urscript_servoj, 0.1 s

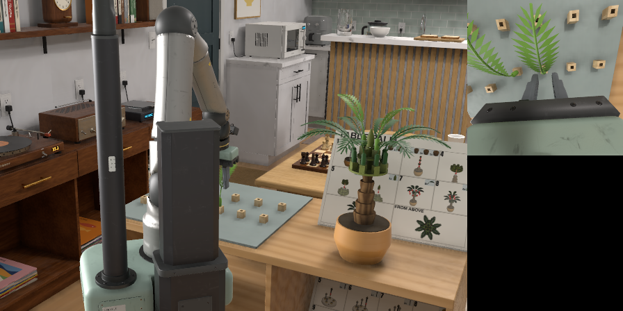R joints 12 13 -22 130 6 30 7, 375 -217 105, 10 -10 -99, -71 -70 0, 26. Torso joints 516. Base. Camera -1233 258 686, 91 -29 -28, -30 -95 2
servoj([0.2034, 0.2329, -0.3863, 2.2699, 0.1122, 0.5167, 0.1279])
rq_move(196)
set_torso([0.516])
set_base([0.000, 0.000, 0.0000])

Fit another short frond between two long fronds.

servoj([0.2187, 0.2895, -0.3631, 2.2747, 0.1487, 0.4579, 0.1031])
set_base([0.000, 0.000, 0.0001])
